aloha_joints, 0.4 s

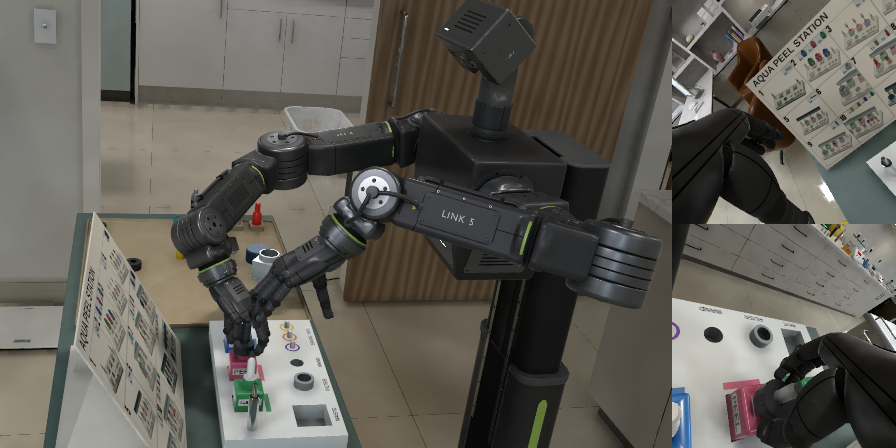R joints 83 0 -95 58 124 -74 -83, 475 115 99, 0 0 -100, -69 73 0, 39, tips 12 13 104, 20 65 105, 5 65 105, -8 34 55, -18 33 50. L joints -4 104 17 124 85 -63 42, 454 345 289, 0 0 -100, -100 0 0, 81, tips 13 10 103, 18 -89 104, 3 -90 105, -11 -90 102, -24 -88 86. Torso joints 784. Base. Camera 678 1288 836, -25 -88 -39, -97 23 11
[-0.063, 1.818, 0.290, 2.156, 1.487, -1.107, 0.727, 1.00, 0.013, 0.010, 0.103, 0.018, -0.089, 0.104, 0.003, -0.090, 0.105, -0.011, -0.090, 0.102, -0.024, -0.088, 0.086, 1.442, -0.003, -1.666, 1.010, 2.162, -1.291, -1.451, 0.49, 0.012, 0.013, 0.104, 0.020, 0.065, 0.105, 0.005, 0.065, 0.105, -0.008, 0.034, 0.055, -0.018, 0.033, 0.050, 0.784, 0.000, 0.000, 0.000]

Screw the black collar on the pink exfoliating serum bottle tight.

[-0.064, 1.819, 0.291, 2.156, 1.488, -1.106, 0.728, 1.00, 0.013, 0.010, 0.103, 0.018, -0.089, 0.104, 0.003, -0.090, 0.105, -0.011, -0.090, 0.102, -0.024, -0.088, 0.086, 1.446, -0.053, -1.676, 0.929, 2.181, -1.378, -1.568, 0.17, 0.014, 0.027, 0.103, 0.019, 0.057, 0.104, 0.005, 0.057, 0.104, -0.008, 0.034, 0.053, -0.018, 0.033, 0.049, 0.784, 0.000, 0.000, 0.000]
